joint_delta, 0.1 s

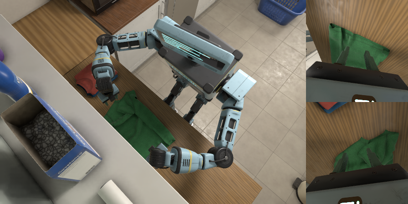R joints 103 47 -70 105 86 -104 -27, 493 -248 990, 0 0 -100, -99 13 0, 57. L joints 103 31 -69 83 97 -103 -38, 524 151 990, -23 -20 -95, 97 -4 -22, 46. Torso joints 431. Base. Camera 691 258 2134, -29 -26 -92, -69 72 2

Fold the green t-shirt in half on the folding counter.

R507472498446484500467489 L525446478425432508445500 B500500500
